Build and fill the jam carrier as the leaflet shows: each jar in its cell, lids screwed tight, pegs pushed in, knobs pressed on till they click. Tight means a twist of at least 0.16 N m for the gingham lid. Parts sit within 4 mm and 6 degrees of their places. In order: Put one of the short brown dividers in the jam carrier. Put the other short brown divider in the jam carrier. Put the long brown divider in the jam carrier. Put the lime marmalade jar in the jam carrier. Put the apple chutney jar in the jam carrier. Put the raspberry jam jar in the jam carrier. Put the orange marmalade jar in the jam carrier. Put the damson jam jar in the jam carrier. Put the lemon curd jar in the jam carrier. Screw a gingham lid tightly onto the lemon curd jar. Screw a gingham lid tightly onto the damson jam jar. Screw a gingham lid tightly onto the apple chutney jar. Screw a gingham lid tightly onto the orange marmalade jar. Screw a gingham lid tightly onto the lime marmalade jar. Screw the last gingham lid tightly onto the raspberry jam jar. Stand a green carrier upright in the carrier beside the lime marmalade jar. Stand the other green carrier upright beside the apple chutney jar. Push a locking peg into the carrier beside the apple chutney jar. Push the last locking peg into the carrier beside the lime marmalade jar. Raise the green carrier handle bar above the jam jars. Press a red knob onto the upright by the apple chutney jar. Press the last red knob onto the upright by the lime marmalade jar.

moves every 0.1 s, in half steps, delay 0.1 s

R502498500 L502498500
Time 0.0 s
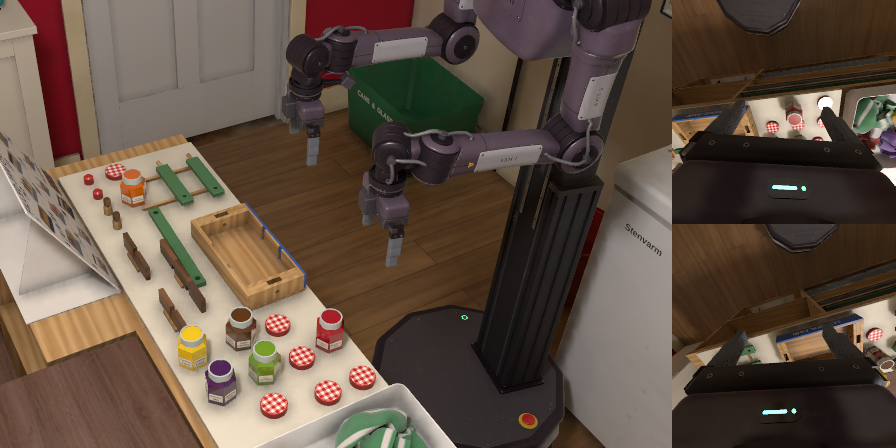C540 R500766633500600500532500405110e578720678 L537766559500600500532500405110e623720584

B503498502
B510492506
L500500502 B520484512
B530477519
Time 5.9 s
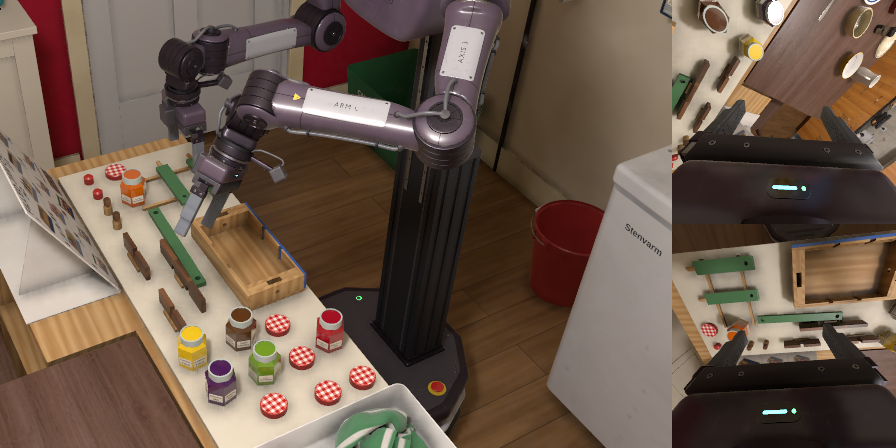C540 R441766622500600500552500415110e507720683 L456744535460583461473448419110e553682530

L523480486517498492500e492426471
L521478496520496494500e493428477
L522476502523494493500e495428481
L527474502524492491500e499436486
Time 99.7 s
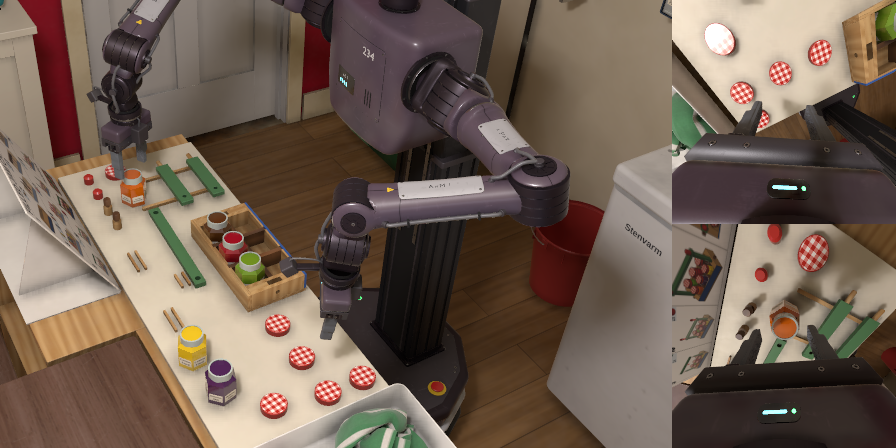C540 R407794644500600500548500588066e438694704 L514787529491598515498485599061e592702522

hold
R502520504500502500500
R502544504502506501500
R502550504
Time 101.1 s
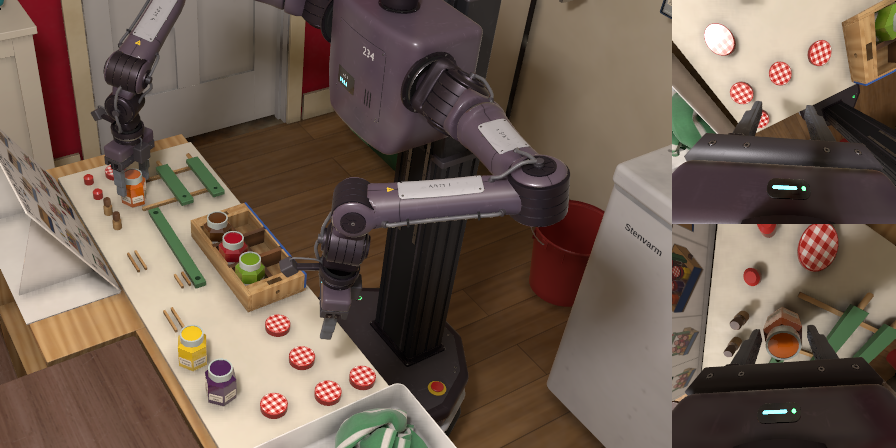C540 R407806644500600501550500587066e437700702 L514787529491598515498485599061e592702522

hold
R503500502497500501460
R503500502497500501490
R502500501500500500490
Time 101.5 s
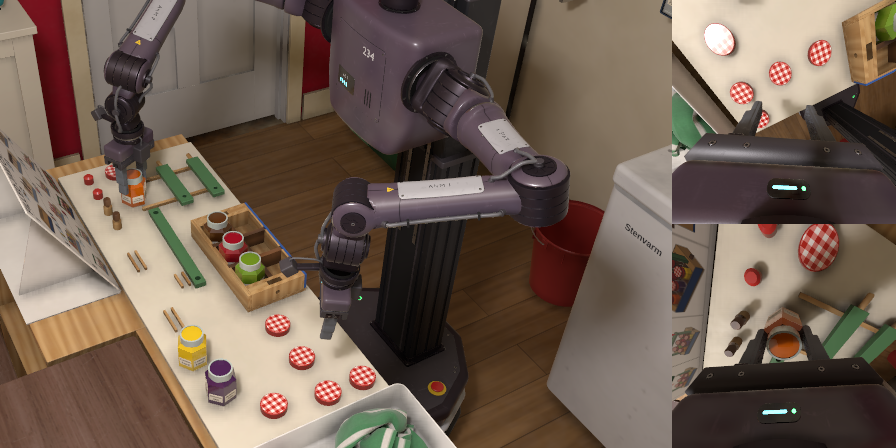C540 R407806644500600500550501587051e437700702 L514787529491598515498485599061e592702522

R502500501501500498490
hold
hold
hold
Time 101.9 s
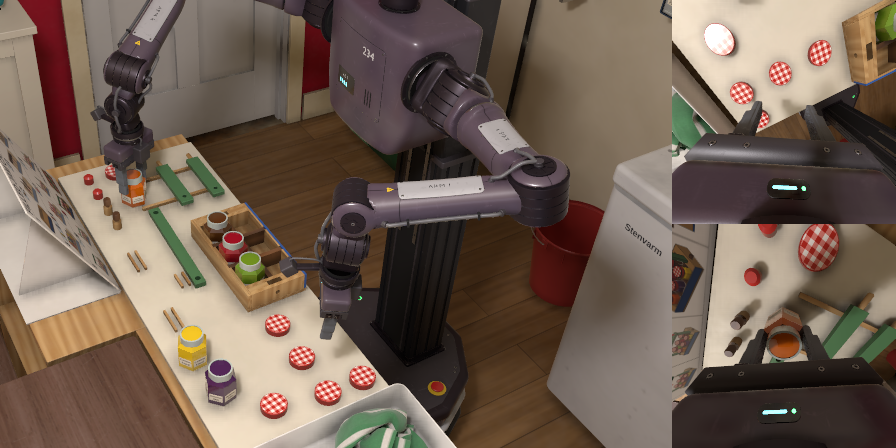C540 R407806644500600500550500587051e437700702 L514787529491598515498485599061e592702522

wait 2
R504482500
R512462496
R531444479499494502500
R552438464499488502500
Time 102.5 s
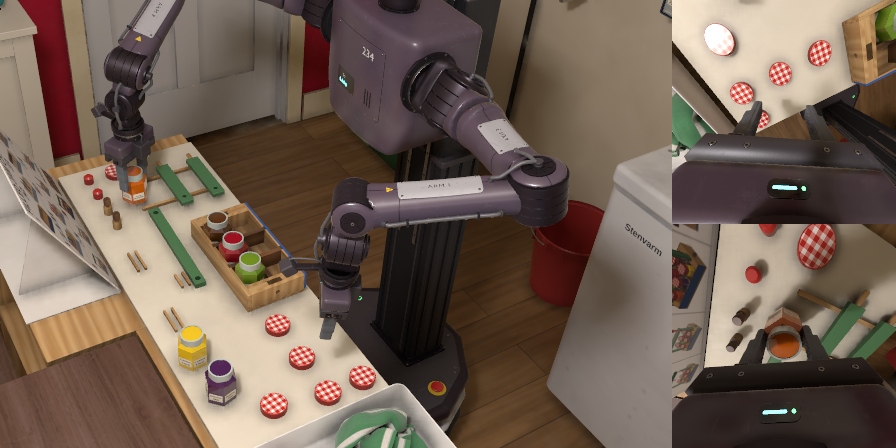C540 R409801643500600500550500587051e437697703 L514787529491598515498485599061e592702522

R571440449500486500500
R583448441501484498500e500472462
R588454437500484500500e500472453 L500500500
R590460438500482500500e501478449
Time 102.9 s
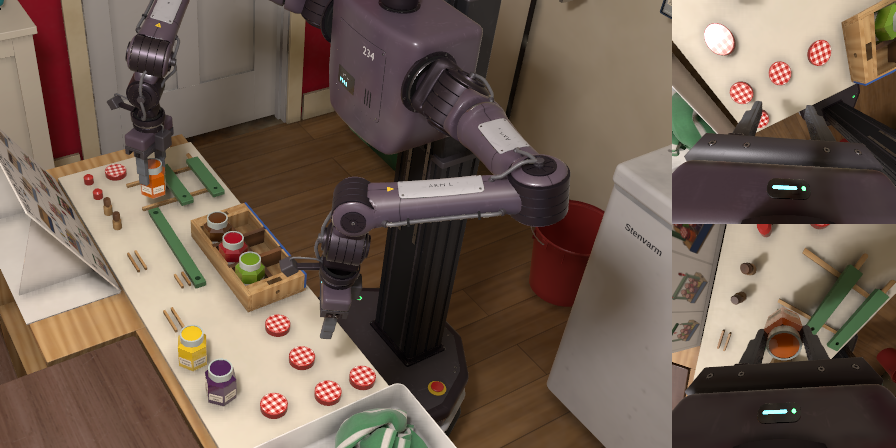C540 R423790633500600500541500591051e438692700 L514787529491598515498485599061e592702522

R591464439501482498500e502482440
R591468436500482500500e504482432
R591472436500482500500e507484427
R593476435498482499500e514482424
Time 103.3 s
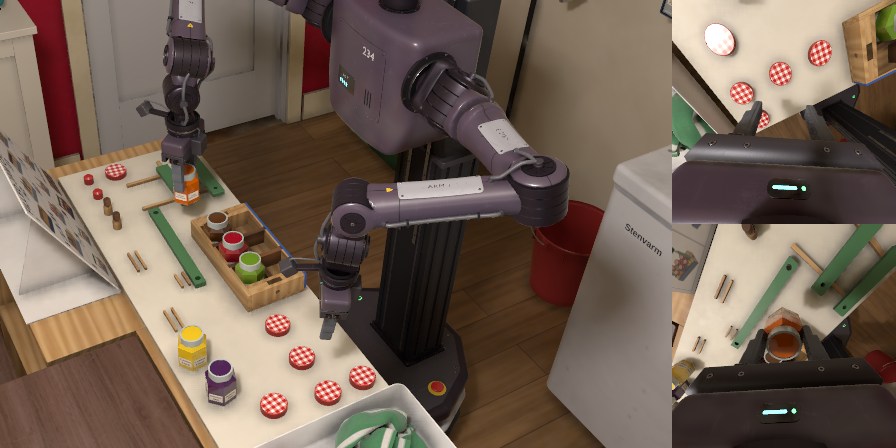C540 R442782618499600501528500596051e438687687 L514788529491598515498485599061e592702522

R595480434498482499500e525468417
R593484435498482499500e530472413
R595488436500482500500e530488413
R594496438500482500500e534504410
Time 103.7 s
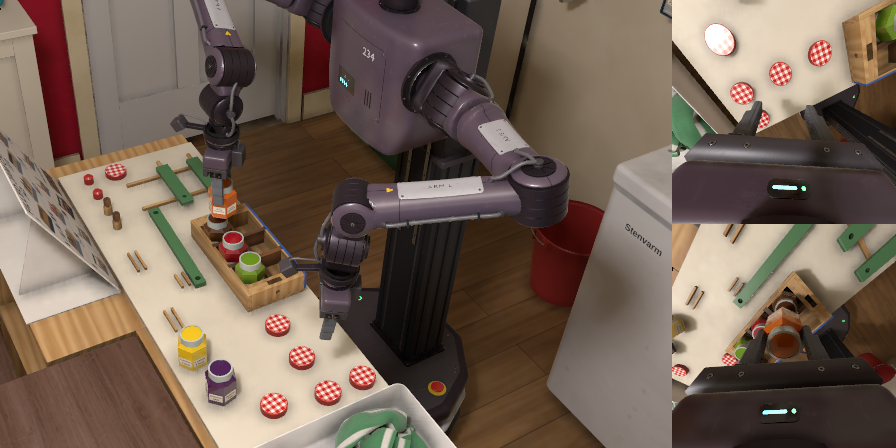C540 R463778603499600500514500599051e443681669 L514788529491598515498485599061e592702522

R591508436498482499500e540510412
R586520440498482499500e542516416
R568536455500486500500e537524429
R547546470498492499500e528530447
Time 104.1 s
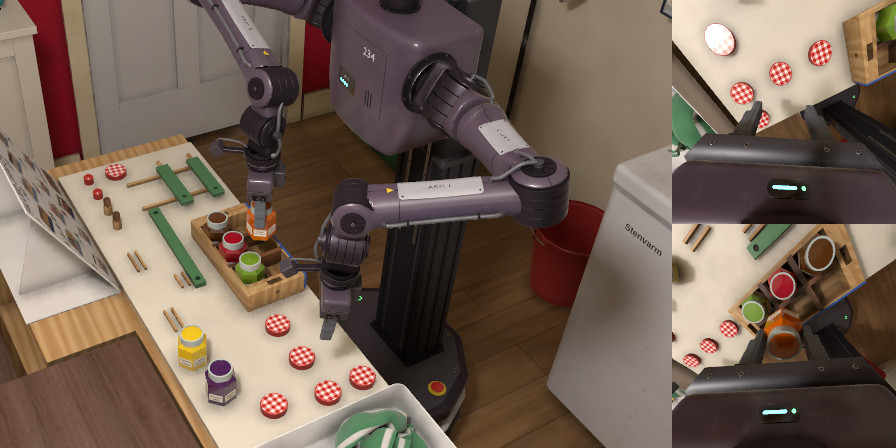C540 R484780589500600501500499600051e452683650 L514788529491598515498485599061e592702522

R523544486498496499500
R505534499
R500522504
R501510503
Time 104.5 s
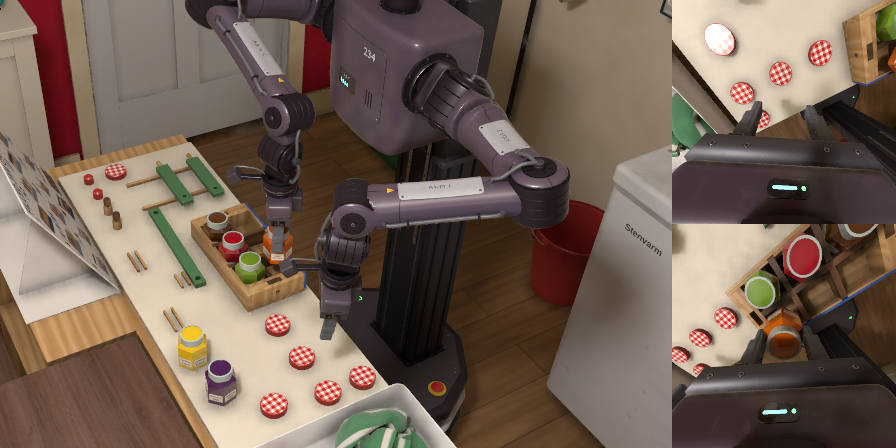C540 R490790584500600500496500600051e455689642 L514788529491598515498485599061e592702522

hold
hold
hold
hold
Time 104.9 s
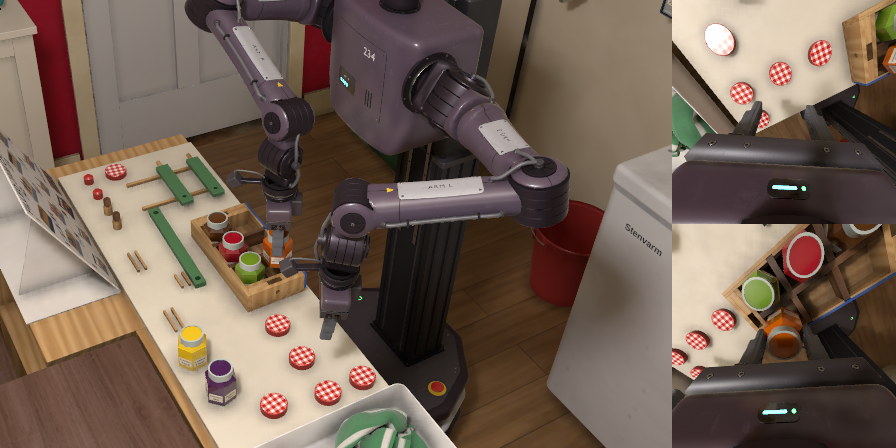C540 R490792584500600500496500600051e455690641 L514788529491598515498485599061e592702522

hold
hold
R501498503
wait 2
R501500505
R501504505501500503500
R501510505
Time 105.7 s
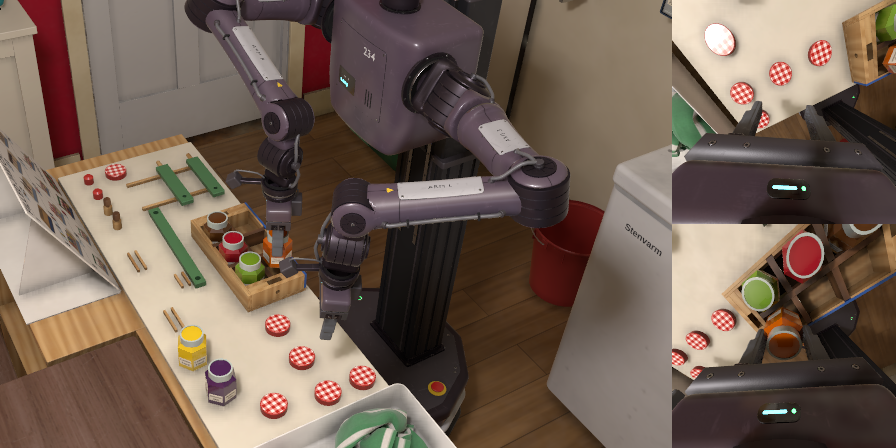C540 R490792584500600500496500600051e455690642 L514788529491598515498485599061e592702522

R501514503
R501520503
R501524503
R501526503
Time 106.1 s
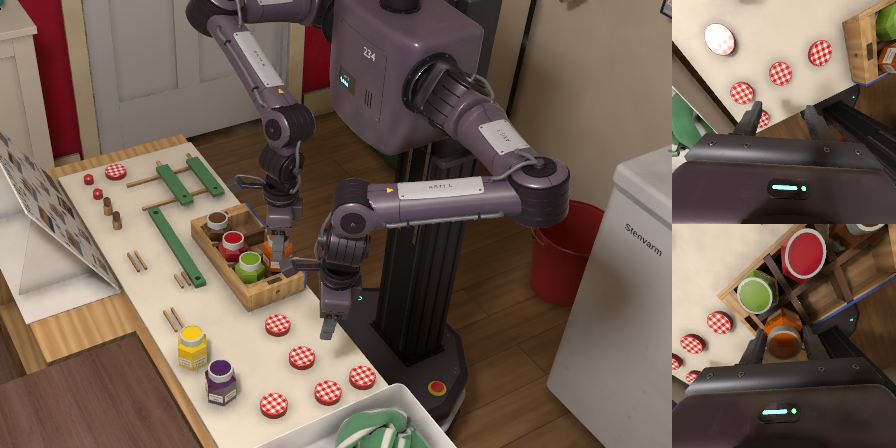C540 R490796584499600501496499600051e456692640 L514788529491598515498485599061e592702522

R500526504
R501520503
R501514503
R501508503
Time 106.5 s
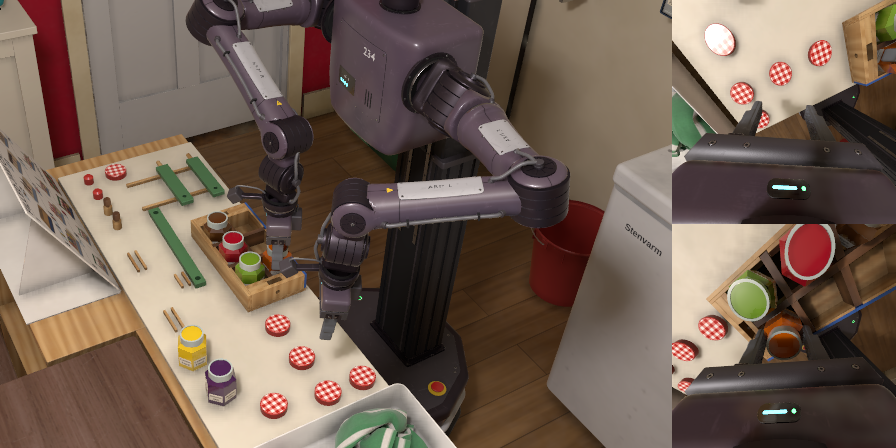C540 R490802584499600501496499600051e456696639 L514788529491598515498485599061e592702522

R501504503
hold
hold
R501498503
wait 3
R501498503500500500515
R501498503500500500511
hold
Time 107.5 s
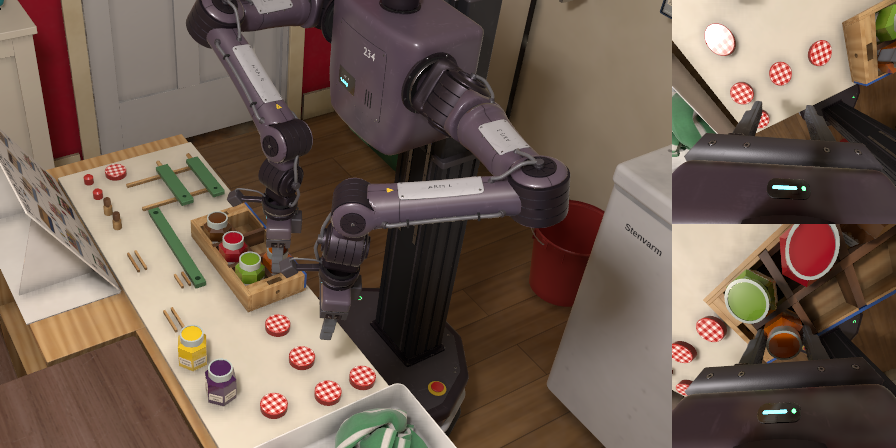C540 R490803584499600501496499600051e456697639 L514788529491598515498485599061e592702522

hold
hold
hold
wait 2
R501480503 L488490497497502501505
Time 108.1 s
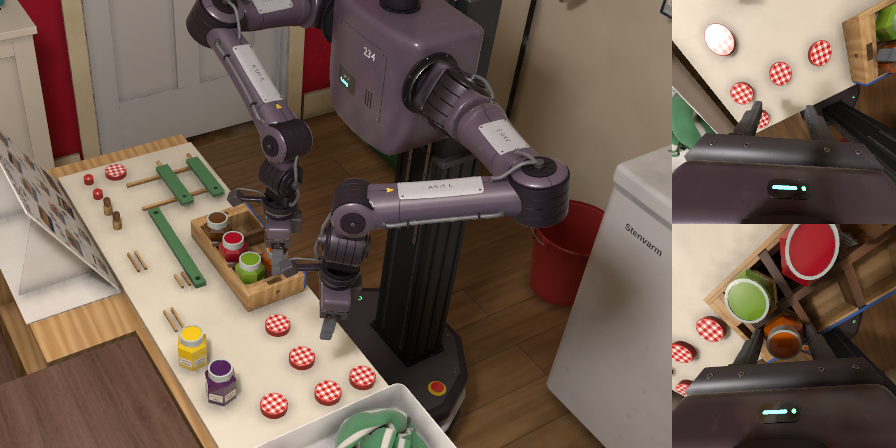C540 R490803584499600501496499600062e456697639 L514788529491598515498485599061e592702522

R501460503 L471482489496506500500
R498454508 L448486478494510499500
R492458514498500499500 L427494467492512498500
R476466532 L409500461490516496500
